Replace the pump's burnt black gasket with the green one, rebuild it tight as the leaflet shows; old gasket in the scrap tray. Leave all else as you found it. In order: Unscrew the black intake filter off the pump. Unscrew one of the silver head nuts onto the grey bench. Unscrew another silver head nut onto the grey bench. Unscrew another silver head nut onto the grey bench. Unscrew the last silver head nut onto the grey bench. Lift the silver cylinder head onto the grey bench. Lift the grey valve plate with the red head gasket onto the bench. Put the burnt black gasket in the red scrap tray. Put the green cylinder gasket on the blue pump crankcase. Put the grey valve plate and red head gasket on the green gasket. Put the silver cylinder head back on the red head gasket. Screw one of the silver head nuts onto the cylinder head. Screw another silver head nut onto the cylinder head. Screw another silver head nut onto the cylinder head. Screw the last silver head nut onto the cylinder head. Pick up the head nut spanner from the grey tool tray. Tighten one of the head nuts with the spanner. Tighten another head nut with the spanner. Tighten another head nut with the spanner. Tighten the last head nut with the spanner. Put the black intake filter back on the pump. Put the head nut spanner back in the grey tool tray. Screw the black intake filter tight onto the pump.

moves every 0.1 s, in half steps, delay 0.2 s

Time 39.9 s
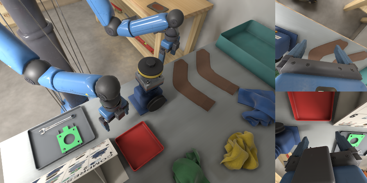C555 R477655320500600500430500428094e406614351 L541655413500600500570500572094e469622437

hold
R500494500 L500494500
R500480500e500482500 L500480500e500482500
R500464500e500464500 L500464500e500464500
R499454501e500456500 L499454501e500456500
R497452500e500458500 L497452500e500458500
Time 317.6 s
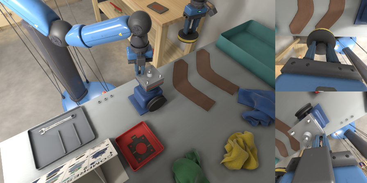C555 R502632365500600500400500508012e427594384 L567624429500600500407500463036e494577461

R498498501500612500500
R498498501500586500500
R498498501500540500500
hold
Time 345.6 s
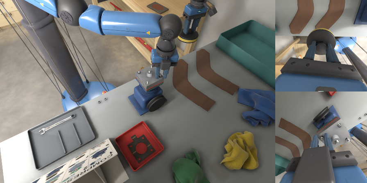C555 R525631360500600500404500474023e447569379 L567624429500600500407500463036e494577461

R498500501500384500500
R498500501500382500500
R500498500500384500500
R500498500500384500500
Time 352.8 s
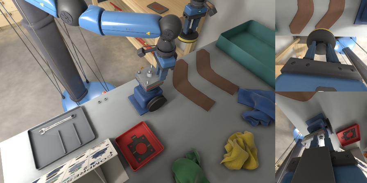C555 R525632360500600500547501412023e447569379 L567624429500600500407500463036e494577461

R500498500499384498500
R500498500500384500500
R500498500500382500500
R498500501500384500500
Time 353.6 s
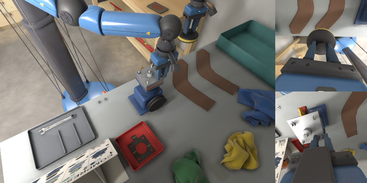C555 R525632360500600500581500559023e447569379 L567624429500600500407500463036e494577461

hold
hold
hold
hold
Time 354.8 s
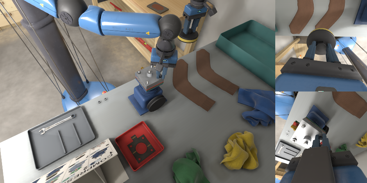C555 R525632360500600500593500464012e447570379 L567624429500600500407500463036e494577461

R500500500500612500500
R500500500500612500500
R500500500500612500500
R500500500500612500500
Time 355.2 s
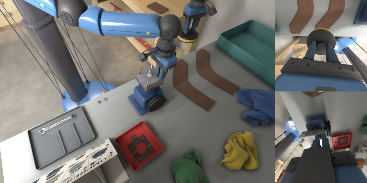C555 R525632360500600500534500406012e447569379 L567624429500600500407500463036e494577461

R498500501500612500500
R498500501500612500500
R498500501500612500500
R498500501500612500500
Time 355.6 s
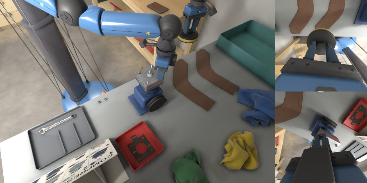C555 R525632360500600500450500413012e447569379 L567624429500600500407500463036e494577461

R498500501502612499500
R498500501502612499500
R500500500500612500500
R500500500500612500500
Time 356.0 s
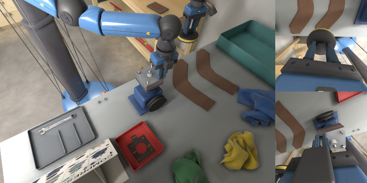C555 R525632360500600500402500482012e447569379 L567624429500600500407500463036e494577461

R500500500500612500500
R500500500500612500500
R500500500500612500500
R500500500500612500500
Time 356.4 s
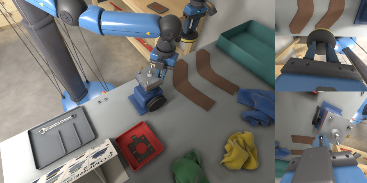C555 R524632360500600500422500563012e447569379 L567624429500600500407500463036e494577461

R500500500500586500500
R500500500500542500500
hold
hold
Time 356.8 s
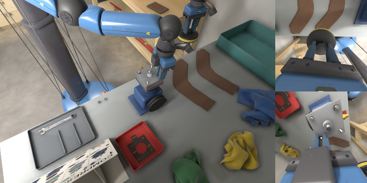C555 R525632360500600500471500596013e447569379 L567624429500600500407500463036e494577461

R500500500500500500513
hold
hold
hold
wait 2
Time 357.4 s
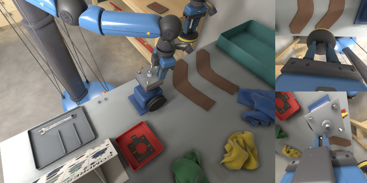C555 R525632360500600500472500596013e447569379 L567624429500600500407500463036e494577461

hold
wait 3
R498474501
R498448501
R491442501
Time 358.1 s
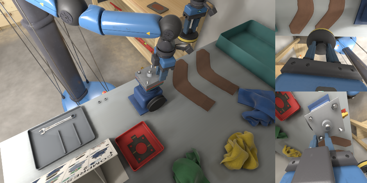C555 R525631360500600500472500596026e447569379 L567624429500600500407500463036e494577461

R479450501500498500500
R456466502500480500500
R435484502499460498500
R425498502495456492500
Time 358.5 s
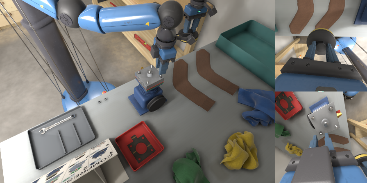C555 R522619360500600500469500595026e443575380 L567624429500600500407500463036e494577461

R425504502492458484500
R423512503491456482500
R418522503490452485500
R418534503490448492500
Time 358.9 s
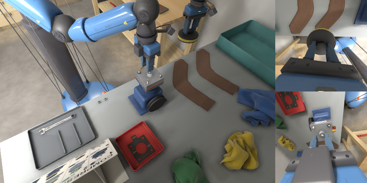C555 R506619361510599497440509580026e426594383 L567624429500600500407500463036e494577461

R424548504492446503500
R431564504495446515500
R437576503500448522500
R442584502501448521500
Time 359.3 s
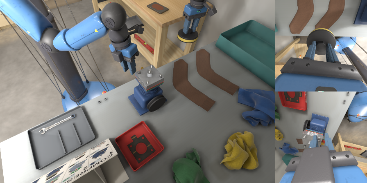C555 R488628362515599496414515550026e410605386 L566624429500600500407500463036e494577461

R445586503502448518500
R445586503500448512500
R446584505501448504500
R446584505501448502500
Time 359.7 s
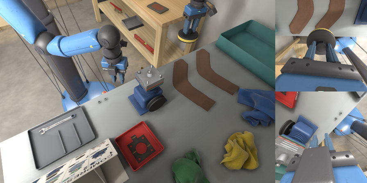C555 R476646362501600500401501511026e400610388 L567624429500600500407500463036e494577461

R447584503500446500500
R449586502499446498500
R449586502500448500500
R459568503500458500500
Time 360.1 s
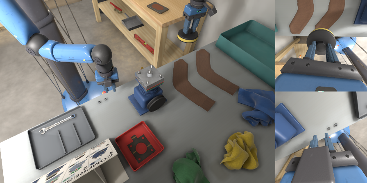C555 R464666363500600500404500470026e388614391 L567624429500600500407500463036e494577461

R479532501499478498500
hold
hold
hold
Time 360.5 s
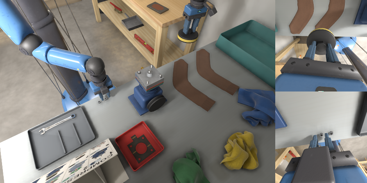C555 R457677363501600500415501448026e382615393 L567624429500600500407500463036e494577461

hold
R500514500
R498526501
R497524499
R498516501
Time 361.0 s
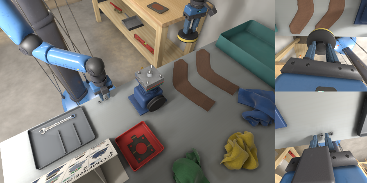C555 R457680364500600500415500448026e383615393 L567624429500600500407500463036e494577461

R500508500
hold
hold
R498500501500500500474
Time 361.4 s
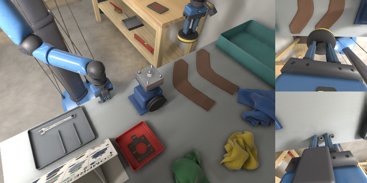C555 R457683363501600500415500448026e383615393 L567624429500600500407500463036e494577461

R498500501
hold
hold
hold
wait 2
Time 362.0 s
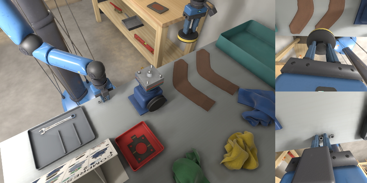C555 R457683364501600500415500448013e383615393 L567624429500600500407500463036e494577461

hold
R515466497500476500500
R532430494500450500500
R544416490501428502500
R553416489499410503500
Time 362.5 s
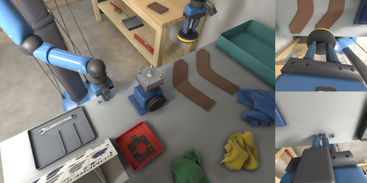C555 R460675363501600500426501433012e385614392 L567624429500600500407500463036e494577461

R558414486498404501500
R558412486500404500500
R556412487500404500500
R557414489500404500500
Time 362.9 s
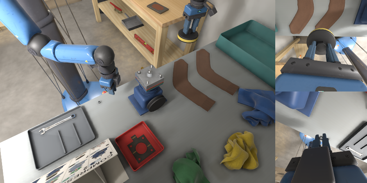C555 R473656360500600500488500401012e398611388 L567624429500600500407500463036e494577461

R557414489498404497500
R558414486496404493500
R564422484493404493500
R571434484494404494500
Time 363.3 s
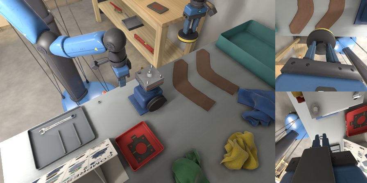C555 R485637357503600499559497419012e412604383 L567624429500600500407500463036e494577461

R580456483498404504500
R586476482500406512500
R573494483501424509500
R554506488501446502500
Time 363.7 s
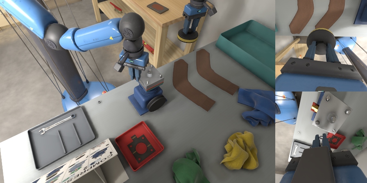C555 R503626353501600500598499479012e430590378 L566624429500600500407500463036e494577461

R527506494499472498500
hold
R496500501
hold
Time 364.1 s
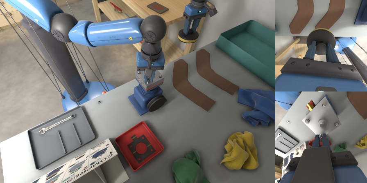C555 R511627352500600500600500505012e436583376 L567624429500600500407500463036e494577461

hold
hold
R502502499
hold
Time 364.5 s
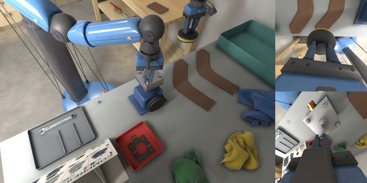C555 R510627352500600500600500504012e436584377 L567624429500600500407500463036e494577461

hold
hold
R498502501
R500508500
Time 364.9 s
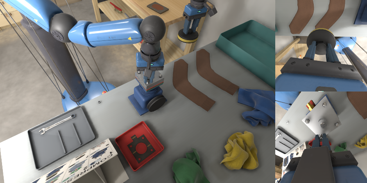C555 R510628351500600500600500504012e436584376 L567624429500600500407500463036e494577461

R500510500
R500510500
R497510499
R497508499
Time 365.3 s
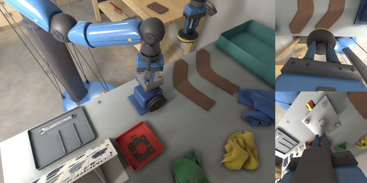C555 R510630351500600500600500504012e436584377 L567624429500600500407500463036e494577461

R500504500
hold
hold
hold
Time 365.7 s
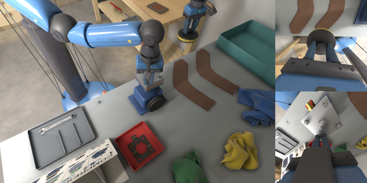C555 R510631352500600500600500504012e435584377 L566624429500600500407500463036e494577461

R499502498500546500500
R499502498500594500500
R499502498500610500500
R499502498500612500500
R499502498500612500500
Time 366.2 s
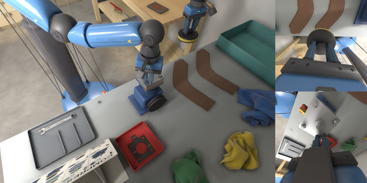C555 R510631351500600500592500460012e435584376 L567624429500600500407500463036e494577461

R499502498500612500500
R499502498500612500500
R499502498500614500500
R499502498500614500500
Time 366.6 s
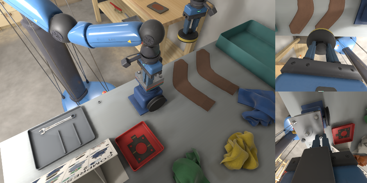C555 R510631351500600500530500405012e435584376 L567624429500600500407500463036e494577461

R499502498500612500500
R499502498500612500500
R499502498500612500500
R499502498500612500500
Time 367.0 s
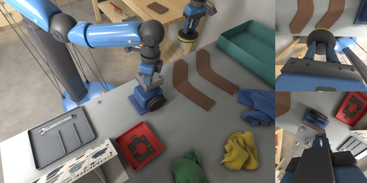C555 R510631351500600500447500415012e435584376 L567624429500600500407500463036e494577461

R499502498500612500500
R500502500500612500500
R500502500500612500500
R500502500500612500500
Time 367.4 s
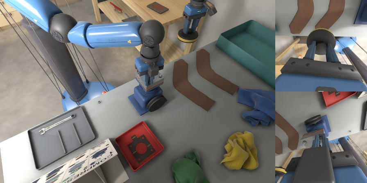C555 R510631351500600500401500484012e435584376 L567624429500600500407500463036e494577461

R499502498500612500500
R499502498500612500500
R499502498500614500500
R500502500500614500500
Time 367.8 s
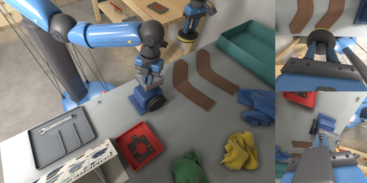C555 R510631351500600500423500564012e435584376 L567624429500600500407500463036e494577461

R500502500500604500500
R500502500500564500500
hold
hold
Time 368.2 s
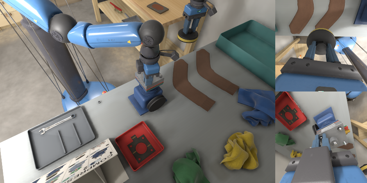C555 R510631351500600500491500600012e435584376 L567624429500600500407500463036e494577461

hold
R499502498500500500511
hold
hold
hold
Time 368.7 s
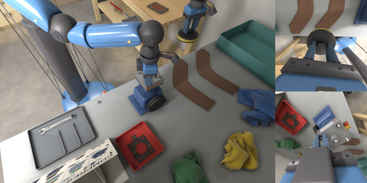C555 R510631351500600500495500600013e435584376 L567624429500600500407500463036e494577461

R500500500500474500500
R498498501500426500500
R499498503499394498500
R501498502499384498500
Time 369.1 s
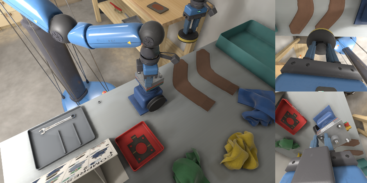C555 R510631351500600500479500598023e435584376 L567624429500600500407500463036e494577461

R500498500498384501500
R499498498498384501500
R498500501500382500500
R498500501500384500500
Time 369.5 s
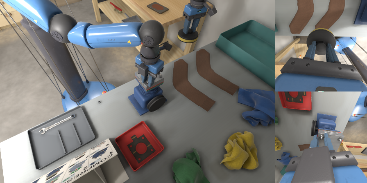C555 R510631351500600500411500546023e435584377 L567624429500600500407500463036e494577461

R498500501500384500500
R500498500500384500500
R499498498500384500500
R499498498500384500500
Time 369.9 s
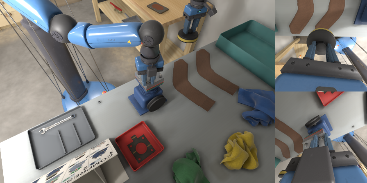C555 R510631351501600500409500459023e435584377 L567624429500600500407500463036e494577461

R498500501498384501500
R498500501498384501500
R498500501500384500500
R500498500500384500500
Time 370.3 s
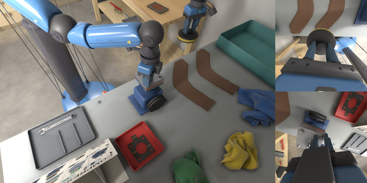C555 R510631351500600500475500403023e435584377 L567624429500600500407500463036e494577461

R500498500500384500500
R500498500500382500500
R498498501500384500500
R498498501500384500500
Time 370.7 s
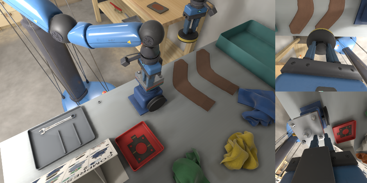C555 R510631351500600500561500420023e435584376 L567624429500600500407500463036e494577461

R498500501500384500500
R500500500499384498500
R500498500499392498500
R498498501498408501500
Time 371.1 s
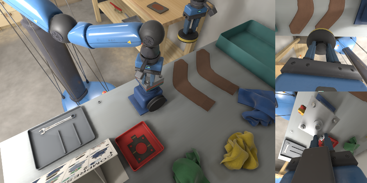C555 R510631351500600501600500498023e435584376 L567624429500600500407500463036e494577461

R498500501500438500477
R500500500500472500500
hold
hold
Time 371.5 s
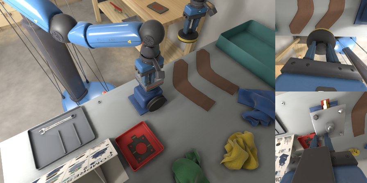C555 R510631351500600500584500554023e435584376 L567624429500600500407500463036e494577461

hold
hold
R498498501500526500500
R498498501500572500500
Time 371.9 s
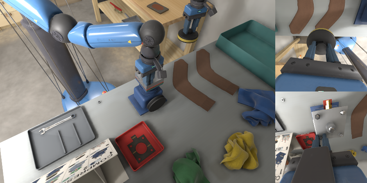C555 R510631351500600500584500554012e435584377 L567624429500600500407500463036e494577461

R498498501500604500500
R500498500500612500500
R500498500500612500500
R500498500499614498500
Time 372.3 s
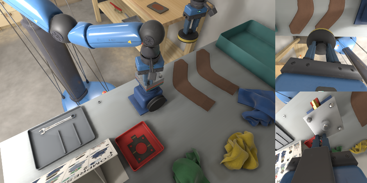C555 R510631351500600500600500499012e435584377 L567624429500600500407500463036e494577461

R500498500500614500500
R500498500500614500500
R500498500499614498500
R500498500499612498500
